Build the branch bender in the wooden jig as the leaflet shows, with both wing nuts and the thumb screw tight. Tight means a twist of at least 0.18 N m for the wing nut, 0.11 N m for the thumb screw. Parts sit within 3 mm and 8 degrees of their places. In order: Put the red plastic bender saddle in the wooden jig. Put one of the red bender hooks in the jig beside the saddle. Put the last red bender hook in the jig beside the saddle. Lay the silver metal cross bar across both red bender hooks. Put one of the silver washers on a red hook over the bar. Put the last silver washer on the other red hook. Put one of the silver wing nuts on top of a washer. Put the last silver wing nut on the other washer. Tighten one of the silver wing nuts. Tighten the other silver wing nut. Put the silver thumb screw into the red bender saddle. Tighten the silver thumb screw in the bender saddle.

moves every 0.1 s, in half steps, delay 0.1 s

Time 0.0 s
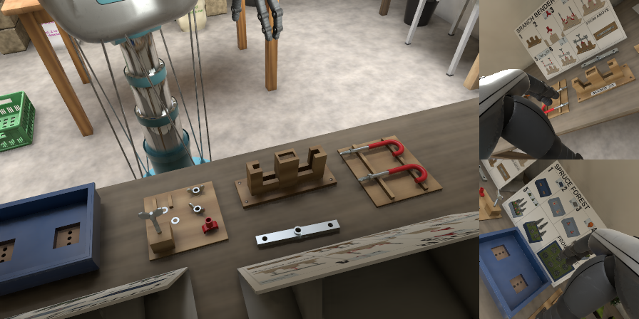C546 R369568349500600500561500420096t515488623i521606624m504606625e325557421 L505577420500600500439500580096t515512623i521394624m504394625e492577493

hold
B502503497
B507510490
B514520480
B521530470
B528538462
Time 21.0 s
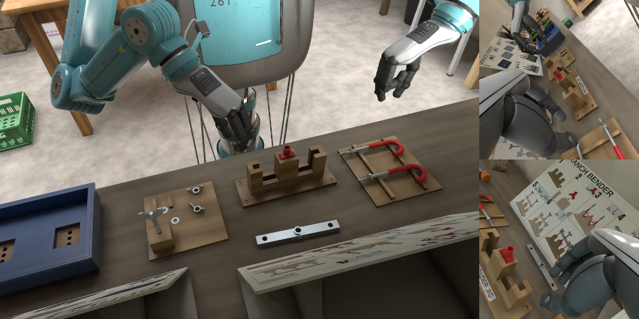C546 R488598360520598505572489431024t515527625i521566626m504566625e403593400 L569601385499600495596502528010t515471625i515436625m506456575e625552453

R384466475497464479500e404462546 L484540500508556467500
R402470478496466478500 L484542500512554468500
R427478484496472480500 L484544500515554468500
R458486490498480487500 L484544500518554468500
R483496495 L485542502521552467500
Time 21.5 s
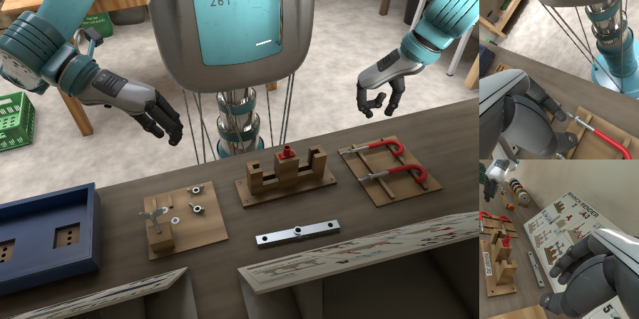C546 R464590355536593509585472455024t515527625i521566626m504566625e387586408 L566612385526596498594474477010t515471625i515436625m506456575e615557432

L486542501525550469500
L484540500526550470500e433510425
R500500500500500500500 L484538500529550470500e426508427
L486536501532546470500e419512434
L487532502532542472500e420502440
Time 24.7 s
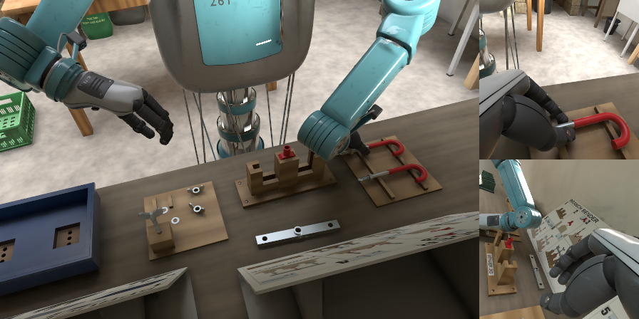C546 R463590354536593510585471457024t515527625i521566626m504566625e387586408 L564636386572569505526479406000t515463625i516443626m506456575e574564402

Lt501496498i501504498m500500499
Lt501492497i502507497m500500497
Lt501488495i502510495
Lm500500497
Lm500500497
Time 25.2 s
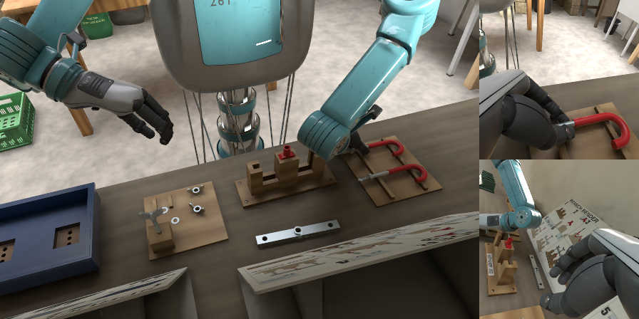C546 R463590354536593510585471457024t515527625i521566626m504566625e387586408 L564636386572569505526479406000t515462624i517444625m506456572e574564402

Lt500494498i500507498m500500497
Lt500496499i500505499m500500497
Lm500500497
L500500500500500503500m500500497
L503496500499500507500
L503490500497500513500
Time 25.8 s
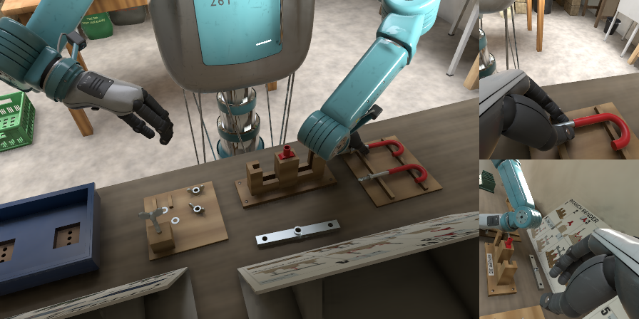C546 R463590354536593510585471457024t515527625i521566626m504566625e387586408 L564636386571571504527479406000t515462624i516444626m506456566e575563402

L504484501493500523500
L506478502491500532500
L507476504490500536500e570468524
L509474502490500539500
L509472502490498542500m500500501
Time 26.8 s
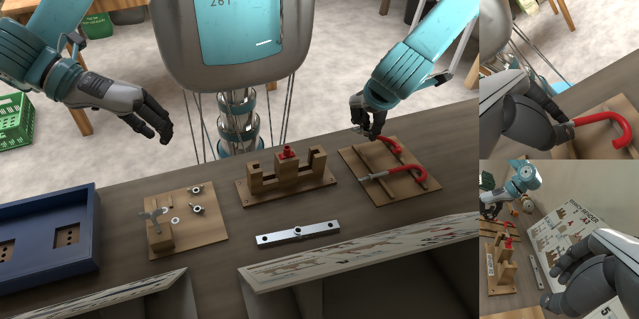C546 R463590354536593510585471457024t515527625i521566626m504566625e387586408 L567624387509599487540484410000t515463625i516444626m506456567e609553423

L517478505486500552500e550496568
L519480506486500552500
L522484506486500552500
L522490506485502553500
L522494506485502553500
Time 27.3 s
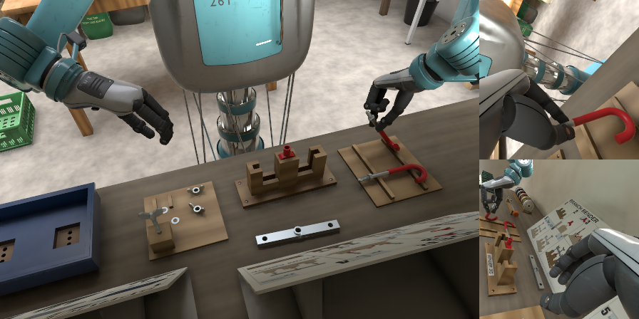C546 R463590354536593510585471457024t515527625i521566626m504566625e387586408 L570619388467591476545492411000t515462625i516444626m506456567e620554440

L520496504485500551500
L514492505488500540500
L507486504493498526500
L494478498499490510500
L477472493507482498500
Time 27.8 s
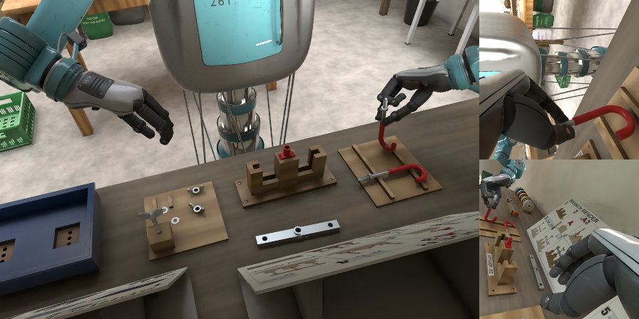C546 R463590354536593510585471457024t515527625i521566626m504566625e387586408 L572615388439572466549500413000t516462625i516444626m506456567e622557447

L460466488512470492500e508478507
L444460482515460489500
L429448478516452488500
L417438473513448488500t500494498i501506498m500500499
L409432468509446489500t500493497i501507497m500500498
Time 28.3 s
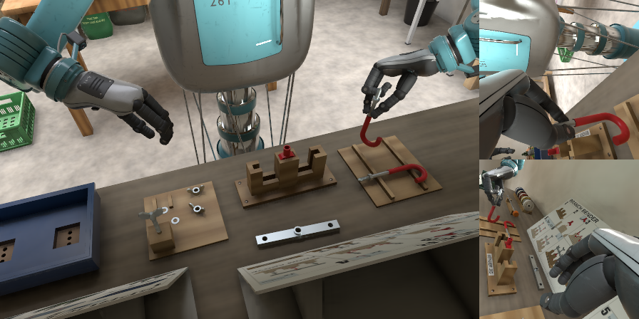C546 R463590354536593510586471457024t515527625i521566626m504566625e387586408 L557603383461582457578504437000t516462625i516444626m506456567e623552447

L404430467506446490500t500492497i502508497m500500497e490462460
L401432467504448493500t500491497i502509497e485454447
L401436467500448494500t500490497i501509497m500499498
L406448468497450495500
L407458469494452495500m500499499e455468421
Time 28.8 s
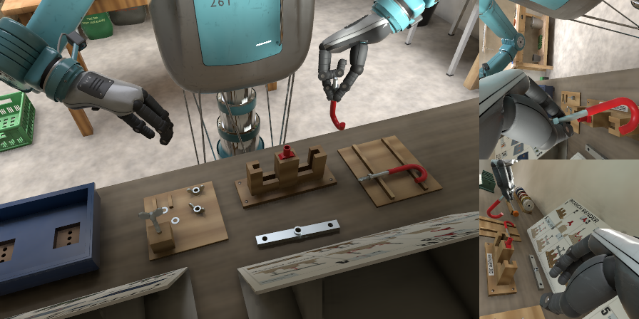C546 R463590354536593510586471457024t515527625i521566626m504566625e387586408 L535588374488585449597499475000t515459623i517448624m506455564e618540433

L407472469490452496500e436494412
L407486466487448497500e422512404
L411504468483448498500
L420524470480450498500
L435540474479454500500
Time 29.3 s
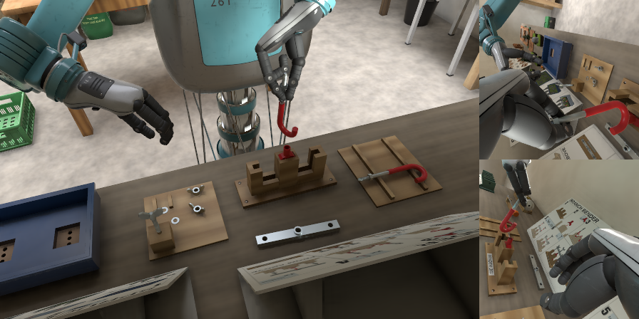C546 R463590354536593510586471457024t515527625i521566626m504566625e387586408 L511586365519579441597495524000t515459623i517448624m506455563e597544409

L449552482479462500500
L465550488482472500500
L480538493487482499500
L488522495493490499500
hold
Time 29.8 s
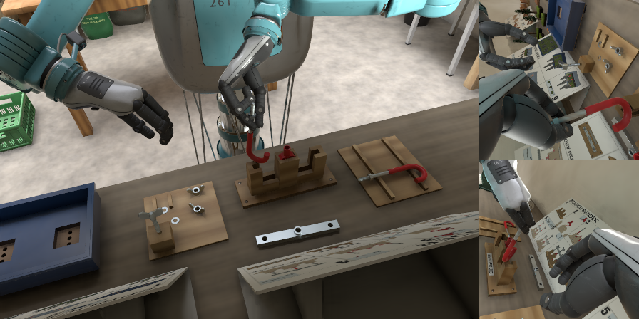C546 R463590354536593510586471457024t515527625i521566626m504566625e387586408 L503595362532571438589500545000t515459623i517448624m506455563e581556403

hold
Lt500501501i500498501m500502511
Lt500499501i500501501
Lt500498501i500502501
Lt500498499i500503499
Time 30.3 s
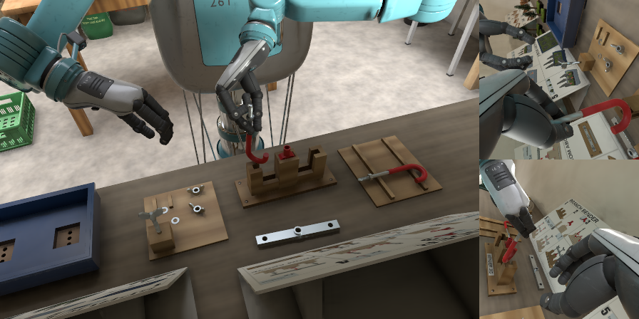C546 R463590354536593510585471457024t515527625i521566626m504566625e387586408 L503596362533571438589500546000t515459624i516446626m506457573e581556402

R500500500501502498500t500499500i500502500m500502500 Lt501493497i501507497m500500499
R503502503501508496500 Lt501491496i501509496m500500497
R507504504505516491500 Lt501491497
R513508506509526484500 Li501508497m500500497
R519510509513534479500 Lt501493498i501507498m500500497
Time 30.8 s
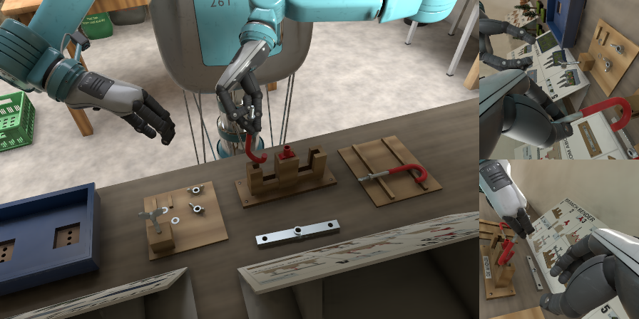C546 R464590355541591509580469449027t515526625i521568626m504568625e387589412 L503596362533571438589500546000t515458624i517448625m506457571e581556403

R526514512515538476500 Lt501496499i501504499m500500497
R531516514518538473500 Li501503499m500500497
R532518515521538473500
R535518515522538474500 Li500504499m500499498
R538520517524536473500 Lm500499499
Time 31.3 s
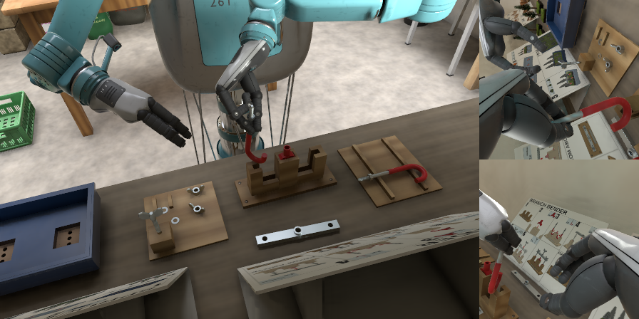C546 R472594358563577505550465421027t515526625i521568626m504568625e393600427 L503596362533571438589500546000t515459624i517447625m506457567e581556402

R539520519525534471500e565550562
R539520516528532471500e573546562 Li501505498
R539520516531530471500e578538560 Lt501495499
R536520516532528472500
R535520515532526472500
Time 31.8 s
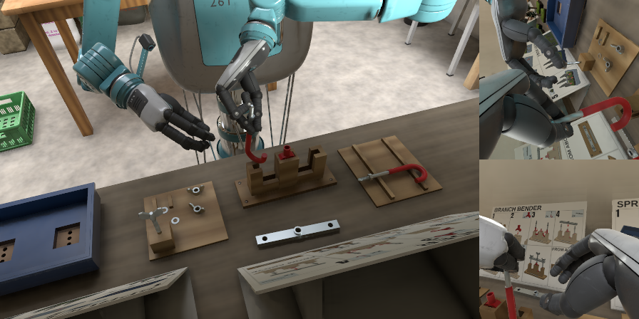C546 R483598362582557501515480403027t515526625i521568626m504568625e411611443 L503596362533571438589500546000t515459624i517448625m506456566e581556403

R529518512532524472500e544512544 Lm500500501
R525516511531520474500e516502530
R519512509525516477500e503498518
R514508505521512482500e501498511
R510506504515508489500e498500506
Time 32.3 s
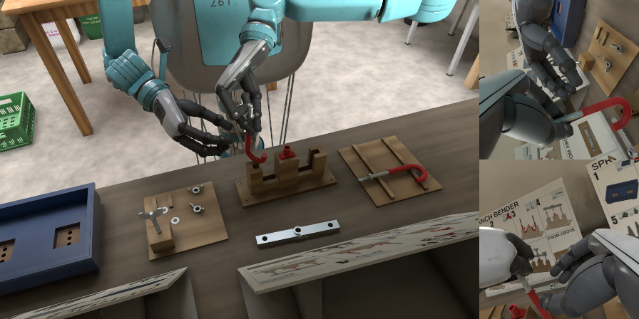C546 R491601365593537497495505400027t515526625i521568626m504568625e417612451 L503596362533571438589500546000t515458624i517447625m506456567e581556402

R506504502508504494500e497500503
R502502501504502495500
hold
R500498500500500500500
hold
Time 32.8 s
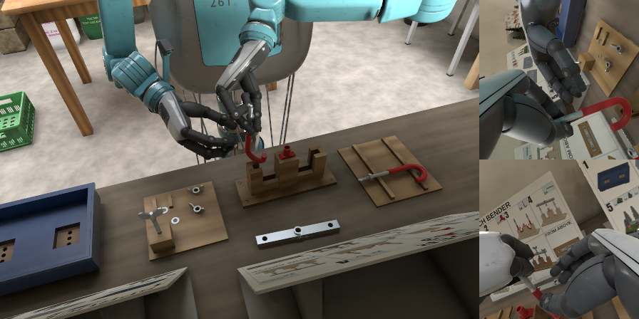C546 R492602365594533496492512401027t515526625i521568626m504568625e417612451 L503596362533571438589500546000t515458624i517447625m506456567e581556402

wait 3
R502500501
hold
hold
R506502502502504501500e503500503
R513504503500506503500e510502506
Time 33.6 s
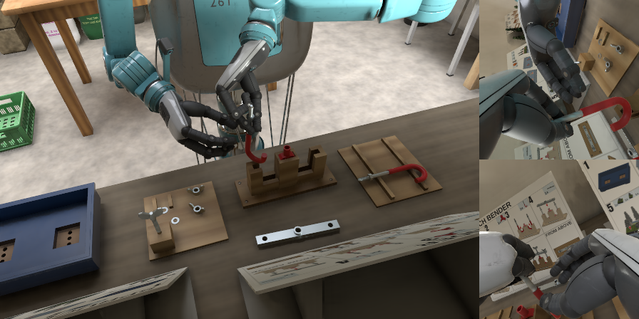C546 R492602365594533496491512401027t515526625i521568626m504568625e418612451 L503596362533571438589500546000t515458624i517447625m506456567e581556402

R520504504500508503500e517502507
R526506504502510501500e520502507
R524508503502508501500e514502502
R521510500e505502494
R515506498e498502490
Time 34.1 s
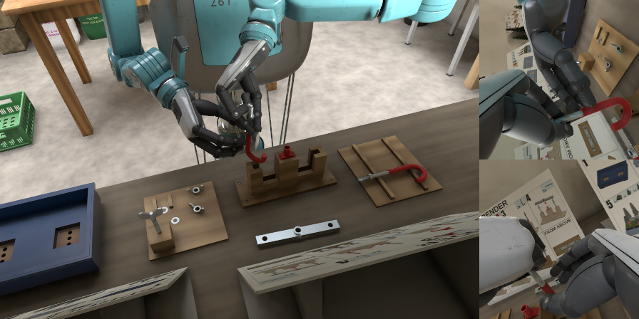C546 R498604366593535490485512402027t515526625i521568626m504568625e421613452 L503596362533571438589500546000t515458624i517447625m506456567e581556403

R508504499e494500489
hold
hold
hold
Rt500507500i500493500m500495500
hold
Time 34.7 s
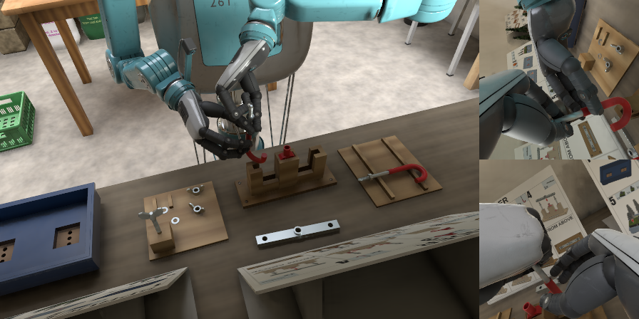C546 R499604366593535490485512402027t515526625i521568626m504568625e420613451 L503596362533571438589500546000t515458624i517447625m506456567e581556402

Ri500493500m500495500
Rt500506500i500493500m500495500
Rt500505500i500493500m500495500
Rt500505500i500493500m500495500
Rt500500499i500497499m500494500
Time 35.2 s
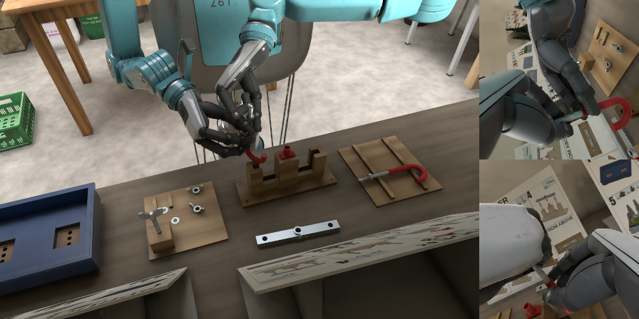C546 R499604366593535490485512402009t515535625i521557627m504559625e420613451 L503596362533571438589500546000t515458624i517447625m506456567e581556402

Rm500495500
Rt500504499i500495499m500499500
Rt501511498i500492498m500500499
Rt502516496i500489497m500499498
Rt502518494i499488495m501496497
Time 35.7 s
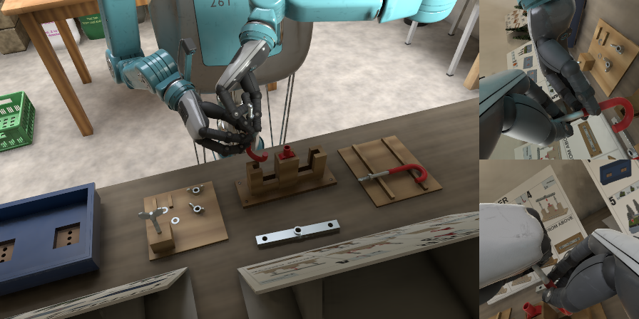C546 R499604366593535490485512402007t515535625i521556627m504557626e420613451 L503596362533571438589500546000t515458624i517447625m506456567e581556402

Rm501496498
Ri498487495
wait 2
Lt500497499i500503499
Lt500504500i499497500m500501503
Lt500511500i499490500m500501505
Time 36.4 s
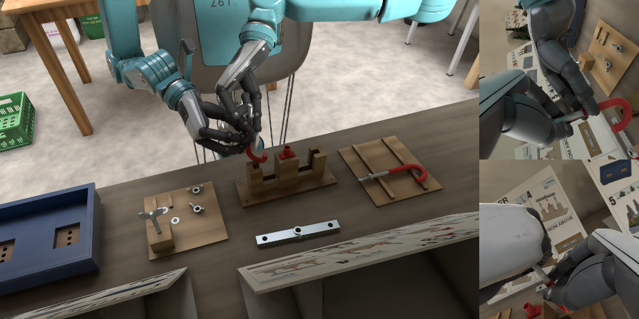C546 R499604366593535490485512402006t515536625i521556627m505557625e420613451 L503596362533571438589500546000t515459624i516447625m506456568e581556402

Lt500513500i499488500m500499504
Lm500499504
Lm500500503
Lm500500503
Lm500500503
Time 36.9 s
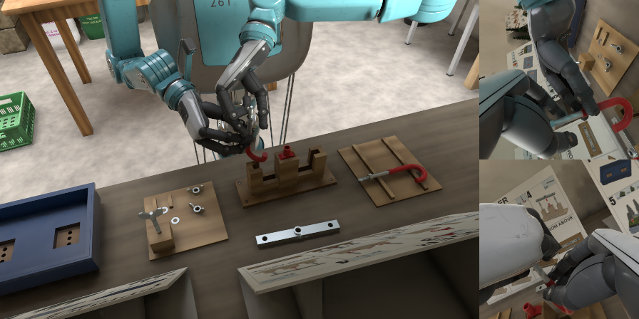C546 R499604366593535490485512402006t515536625i521556627m505557625e420613451 L503596362533571437589500546011t515472624i515435625m506456574e581556402

L500500500m500500503
hold
R500498500 L499498502
R501496498e491498492 L500496503m499501501
R500494497500498500500e483498483 L499496504m499501500
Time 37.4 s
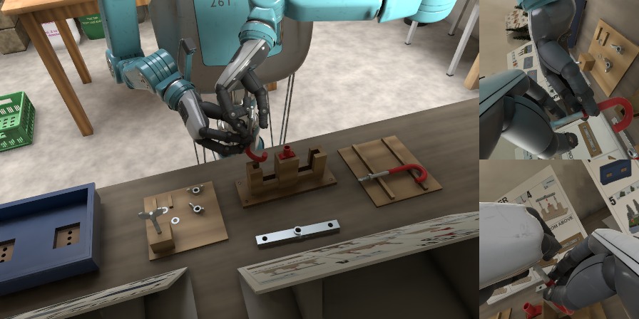C546 R499604366593535490485512402006t515536625i521556627m505557625e420613450 L503595363533571437589500546011t515472624i515435626m506457576e581556402

R501494496498494499500 L499496504
R502496494497486497500
R504498493497476497500 L500498500500502500500m500500499
R504500490497468495500 L500498500500504500500
R503500487497466495500 L500498500500504500500
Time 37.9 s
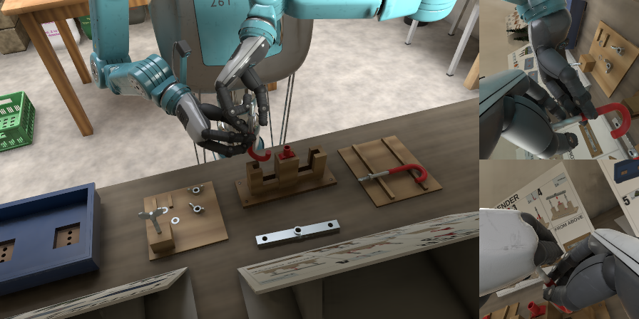C546 R500603365594533505501510401005t515536625i521556627m505557625e409610438 L502595363532571437589500545011t515472624i516435625m506457576e581556402

R502500489497466495500 L500500500500504500500m500500499
R504500490497466495500 L503500500500504500500
R505500488497466495500 L503500500500504500500
R503500487497466495500t503515495
R503502487497466495500
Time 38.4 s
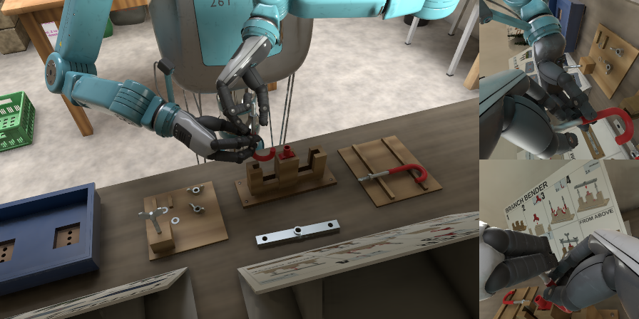C546 R501603362589529535535506407006t515536625i521556627m505557625e396600418 L503595363530571436591500542011t515472624i516435625m506457575e583555403

R505502488497466495500
R506498490497466495500
R508498491497466495500
R507498492497472495500
R504498495498482496500
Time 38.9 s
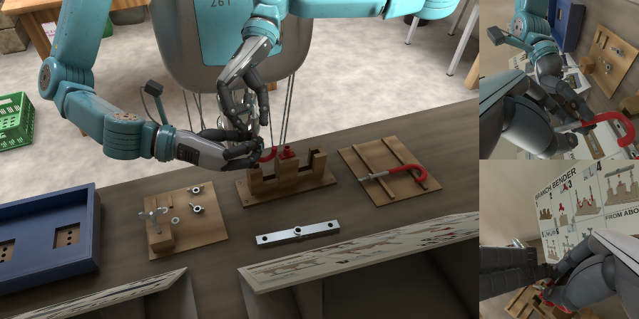C546 R502603361578526557559502419006t515536625i521556627m505557625e403598407 L503595363530571436591500542011t515472624i516435625m506457575e583555403

R501498498498490499500
hold
hold
hold
R500502500500502500500 L500504500
R499504502498504499500 L500508500
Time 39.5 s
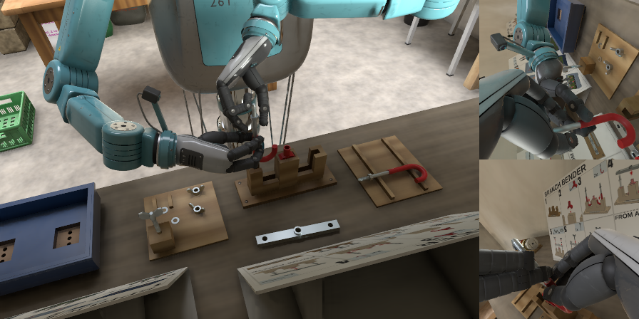C546 R502603361576526560562501422006t515536625i521556627m505557625e405598406 L503595363530571436591500542011t515472624i516435625m506457575e583555403

R499506502498504499500 L500512500
R500510500 L500512500
R500512500500502500500 L501510498
R500512500 L501510498
R500510500 L500510500
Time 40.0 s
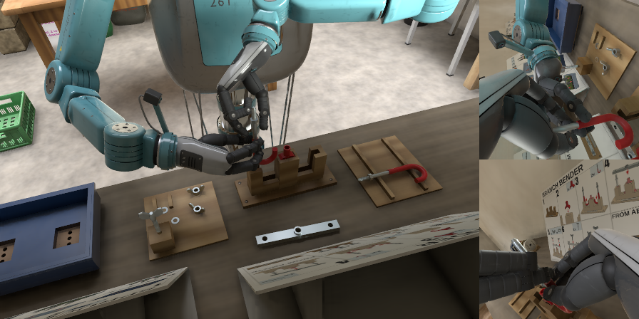C546 R502606361577526558560500420006t515536625i521556627m505557625e405599407 L503598363530571436591500542011t515472624i516435625m506457575e583557404

R500510500 L498510499
R500512500 L498510499
R500512500 L500510500
R500512500 L500510500
R500512500 L501512498
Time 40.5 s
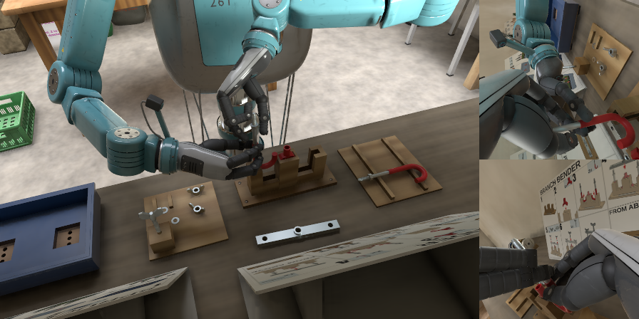C546 R502609361577526558560500420006t515536625i521556627m505557625e405600408 L503600363530571436591500542011t515472624i516435625m506457575e583559404

R500512500 L500512500
R500510500 L500510500
R500510500 L500510500
R500512500 L500510500
R500512500 L500510500
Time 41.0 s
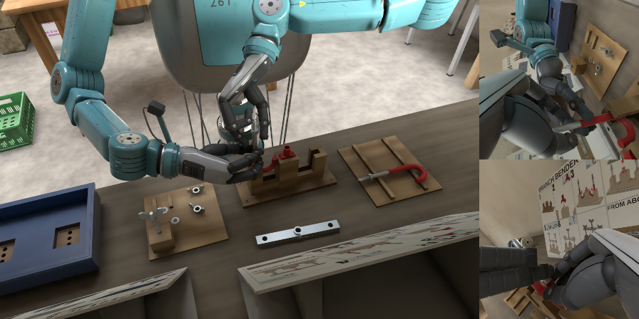C546 R502612361577526558560500420006t515536625i521556627m505557625e407601409 L503603363530571436591500542011t515472624i516435625m506457575e583561405

R500512500 L501510498
R500512500 L501510498
R500510500 L500510500
R500508500 L500510500
R500508500 L500510500
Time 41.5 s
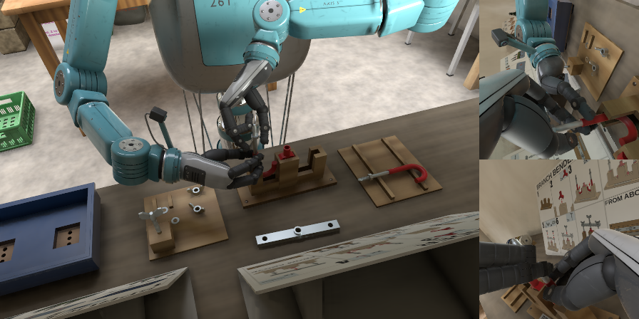C546 R502614361577526558560500420006t515536625i521556627m505557625e407602410 L503606363530571436591500542011t515472624i516435625m506457575e583562405

R500506500
hold
L500500500
hold
Lt500499500i499501500
L500502500500502500500
L499502502t500497500i500503500
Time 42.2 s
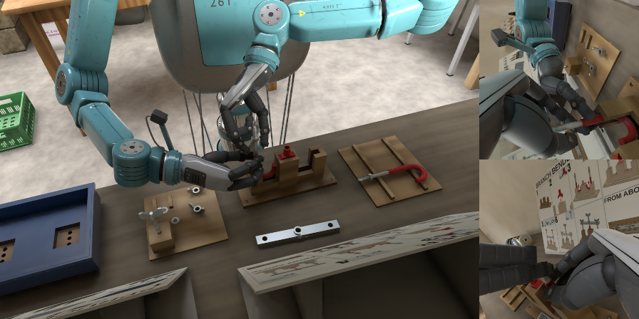C546 R502615361577526558560500420006t515536625i521556627m505557625e408602410 L503607363530571436591500541010t515471624i515436626m506457575e583563405

Lt500495500i501506500
Lt500495500
L500500500t500495500i500506500
Rt504515496i499486495 Lt500496500i500506500
Lt500496500i500506500
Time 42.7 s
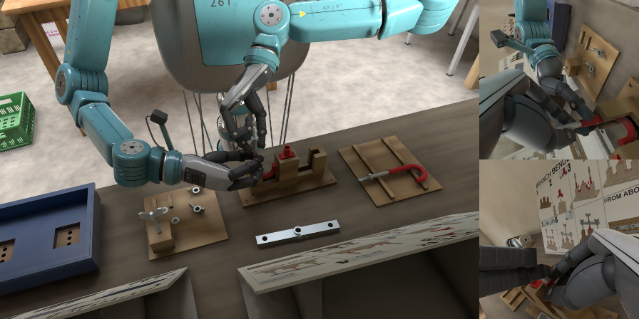C546 R502615361577526558560500420006t515536625i521556627m505557625e408602410 L503607363529571436591500541000t515465624i516443626m506457575e583563405

Lt500495500i501506500
Lt500497499i501504499
Lt500494498i501507497m501500498
Lt501490496i502511495m501500497
Lt501489496m500500497
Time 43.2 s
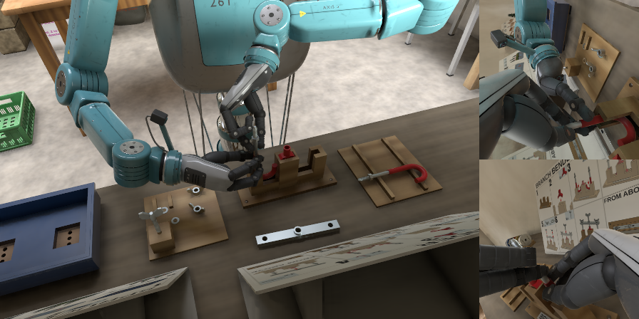C546 R502616361577526558560500420006t516536625i522556627m505557625e408602410 L503607363529571436591500541000t515464624i516446626m506457573e583563405

Lt501488496i502511496m500500497
Lm500500497
Lt501489497m500500497
Lm500500497
Rt502512496i499490496m500498499
Rt501504499i500497499m500499500 Lm500500497
Rt500499500i500501500m500501500
Rt500499500i500501500m500501500 Lm500500497
Rt500498500i500502500m500502500
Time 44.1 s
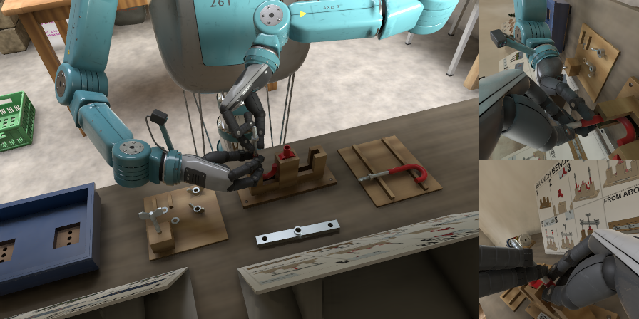C546 R502615361577526558560500420009t515534626i522558627m505558625e408602410 L503607363529571436591500541000t515463624i516445626m506457565e583563405

Rt500498500i500502500m500503500
Rt500495499i499507499m500506500 Lm500499498
Rt500492499i499510499m500510500
Rt500494499i499508499m500507500
Rm500503500
Ri500501500
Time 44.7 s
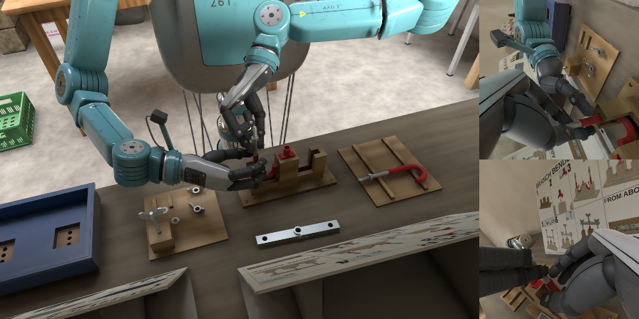C546 R502615361577526558560500420026t515526624i521567626m504568625e408602410 L503607363529571436591500541000t515463624i516445626m506456563e583563405

Rt500501500i500499500
Rt500499500i500500499m500501500
R497500497
R492500493t500499500i500501500
R482498487
R475496480
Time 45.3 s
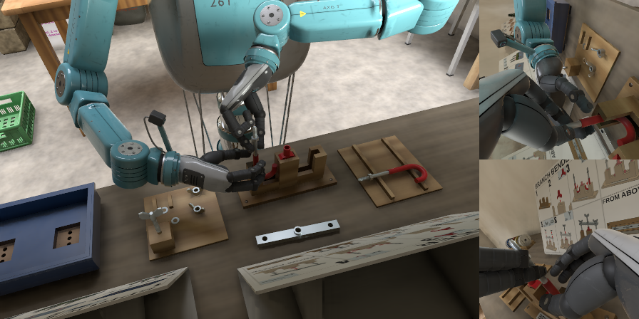C546 R500615359577526558560500420028t515525624i521568625m504568625e407602409 L503607363529571436591500541000t515463624i516445626m506456563e583563405

R466494475499500502500
R459492474495498503500
R458480481478498510500 L500502500
R458468493463496515500 L500504500
R452456500452494519500 L500508500
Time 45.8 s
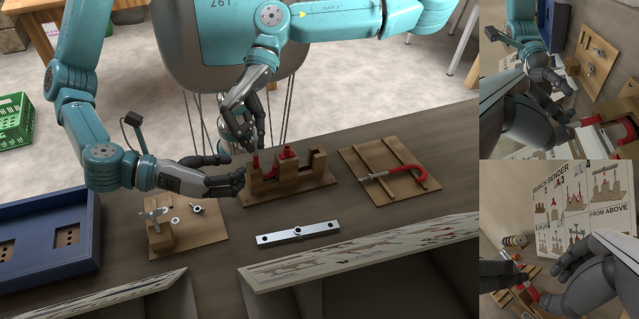C546 R490612354574540554562492422028t515525624i521568625m504568625e401597407 L503608363529571436591500541000t515463624i516445626m506456563e583563405

R445448502448492523500 L500510500
R439442503446488525500 L500512500
R436440503449486525500 L500514500
R438440504451484526500e440438498 L500514500e499502502
R442444505451484526500 L500514500e500502500
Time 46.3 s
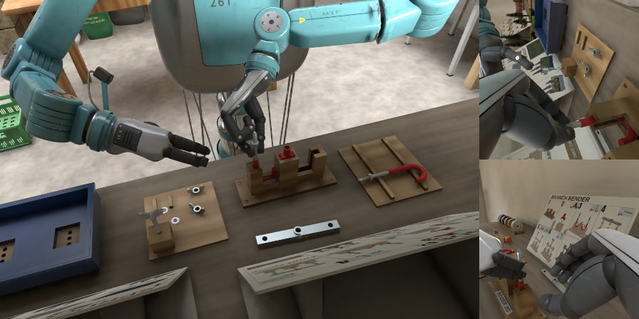C546 R474598354556576533573473438028t515525624i521568625m504568625e385584407 L503611362529571436591500541000t515463624i516445626m506456563e583565406

R451450505455484527500 L500512500502500501500e499504502
R459462504462484525500 L500512500e500506503
R473474503470488519500 L500508500
R485486502481492513500 L500508500
R493492502492496506500
